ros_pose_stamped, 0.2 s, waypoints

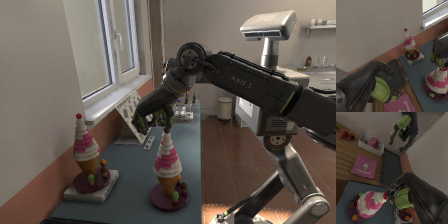R 457 169 349, 3 2 -100, 50 87 3, 0, tips 15 41 123, 24 52 125, 6 52 124, -10 41 61, -21 40 55. L 474 354 415, -2 -18 -98, -100 8 0, 44, tips 15 -17 124, 24 -76 126, 6 -76 125, -10 -40 66, -21 -39 60. Base. Camera 423 848 648, 3 -94 -35, -100 -2 -4
right_pose: {position: {x: 0.4566, y: 0.1690, z: 0.3486}, orientation: {x: 0.259, y: 0.966, z: 0.015, w: 0.012}}
right_gripper: {position: 0.0000}
right_thumb: {thumb_x: 0.0153, thumb_y: 0.0406, thumb_z: 0.1227}
right_index: {index_x: 0.0236, index_y: 0.0519, index_z: 0.1252}
right_middle: {middle_x: 0.0063, middle_y: 0.0516, middle_z: 0.1244}
right_ring: {ring_x: -0.0098, ring_y: 0.0407, ring_z: 0.0608}
right_little: {little_x: -0.0213, little_y: 0.0395, little_z: 0.0552}
left_pose: {position: {x: 0.4739, y: 0.3539, z: 0.4150}, orientation: {x: 0.674, y: -0.733, z: 0.062, w: 0.068}}
left_gripper: {position: 0.0438}
left_thumb: {thumb_x: 0.0151, thumb_y: -0.0172, thumb_z: 0.1243}
left_index: {index_x: 0.0238, index_y: -0.0759, index_z: 0.1256}
left_middle: {middle_x: 0.0062, middle_y: -0.0762, middle_z: 0.1254}
left_ring: {ring_x: -0.0099, ring_y: -0.0404, ring_z: 0.0660}
left_little: {little_x: -0.0211, little_y: -0.0389, little_z: 0.0598}
base: {forward: 0.0000, left: 0.0000, turn_left: 0.000}

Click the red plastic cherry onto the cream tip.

right_pose: {position: {x: 0.4563, y: 0.1681, z: 0.3469}, orientation: {x: 0.259, y: 0.966, z: 0.013, w: 0.012}}
right_thumb: {thumb_x: 0.0154, thumb_y: 0.0432, thumb_z: 0.1226}
right_index: {index_x: 0.0229, index_y: 0.0491, index_z: 0.1242}
right_middle: {middle_x: 0.0061, middle_y: 0.0514, middle_z: 0.1238}
right_ring: {ring_x: -0.0100, ring_y: 0.0410, ring_z: 0.0606}
right_little: {little_x: -0.0213, little_y: 0.0405, little_z: 0.0542}
left_pose: {position: {x: 0.4737, y: 0.3537, z: 0.4153}, orientation: {x: 0.674, y: -0.733, z: 0.062, w: 0.067}}
left_gripper: {position: 0.0440}
left_thumb: {thumb_x: 0.0156, thumb_y: -0.0168, thumb_z: 0.1242}
left_index: {index_x: 0.0237, index_y: -0.0760, index_z: 0.1256}
left_middle: {middle_x: 0.0064, middle_y: -0.0768, middle_z: 0.1257}
left_ring: {ring_x: -0.0099, ring_y: -0.0405, ring_z: 0.0660}
left_little: {little_x: -0.0209, little_y: -0.0388, little_z: 0.0598}
base: {forward: 0.0001, left: 0.0000, turn_left: 0.000}
